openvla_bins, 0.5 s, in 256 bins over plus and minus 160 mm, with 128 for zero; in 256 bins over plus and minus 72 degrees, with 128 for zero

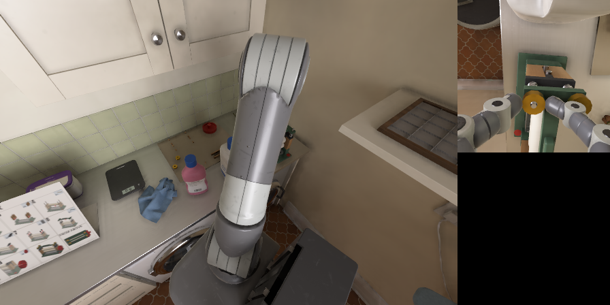R 163 -51 886, -2 63 77, -54 -66 53, 26, tips 0 -26 176, 30 125 157, 0 23 178, -30 124 157. Base. Head -49 49. Camera 861, 0 -65 -76

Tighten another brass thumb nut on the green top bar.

128 129 128 132 152 158 14 128 134 125 128 119 135 128 118 124 128 118 136 128 128 128 128 128
